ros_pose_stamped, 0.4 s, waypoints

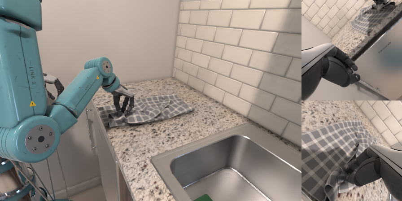R 284 -346 964, -7 5 -100, 80 -59 -8, 0, tips 13 34 125, 21 47 124, 5 50 125. L 308 31 956, 12 -13 -98, -66 73 -18, 10, tips 15 -34 124, 21 -59 125, 4 -60 125. Camera -243 -619 1324, 85 25 -46, 30 -95 5
right_pose: {position: {x: 0.2840, y: -0.3464, z: 0.9642}, orientation: {x: -0.891, y: -0.452, z: 0.019, w: 0.036}}
right_gripper: {position: 0.0000}
right_thumb: {thumb_x: 0.0127, thumb_y: 0.0340, thumb_z: 0.1253}
right_index: {index_x: 0.0211, index_y: 0.0468, index_z: 0.1245}
right_middle: {middle_x: 0.0046, middle_y: 0.0499, middle_z: 0.1251}
left_pose: {position: {x: 0.3078, y: 0.0314, z: 0.9557}, orientation: {x: -0.357, y: 0.930, z: -0.083, w: 0.031}}
left_gripper: {position: 0.0098}
left_thumb: {thumb_x: 0.0151, thumb_y: -0.0344, thumb_z: 0.1242}
left_index: {index_x: 0.0208, index_y: -0.0589, index_z: 0.1254}
left_middle: {middle_x: 0.0042, middle_y: -0.0595, middle_z: 0.1249}

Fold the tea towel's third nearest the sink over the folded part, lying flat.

right_pose: {position: {x: 0.3028, y: -0.3279, z: 0.9478}, orientation: {x: -0.901, y: -0.433, z: 0.009, w: 0.018}}
right_thumb: {thumb_x: 0.0188, thumb_y: 0.0689, thumb_z: 0.1094}
right_index: {index_x: 0.0184, index_y: 0.0284, index_z: 0.1153}
right_middle: {middle_x: 0.0053, middle_y: 0.0406, middle_z: 0.1203}
left_pose: {position: {x: 0.3081, y: 0.0314, z: 0.9559}, orientation: {x: -0.363, y: 0.928, z: -0.081, w: 0.031}}
left_gripper: {position: 0.0099}
left_thumb: {thumb_x: 0.0152, thumb_y: -0.0345, thumb_z: 0.1242}
left_index: {index_x: 0.0210, index_y: -0.0587, index_z: 0.1252}
left_middle: {middle_x: 0.0043, middle_y: -0.0597, middle_z: 0.1250}
